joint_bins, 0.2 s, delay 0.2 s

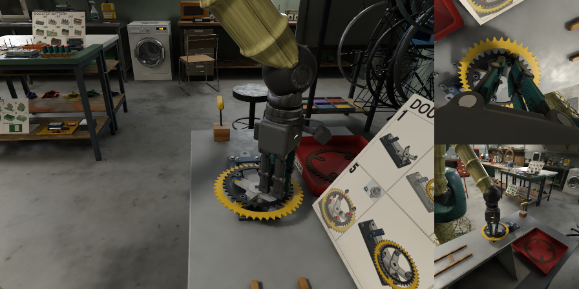R joints 161 10 -37 116 5 -43 -127, 529 -568 965, 0 0 -100, -100 7 0, 17. Torso joints 507. Base. Camera 75 -714 1312, 74 47 -48, 53 -85 0

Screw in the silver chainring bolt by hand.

135 137 133 129 108 127 99 39 128 128 128 128
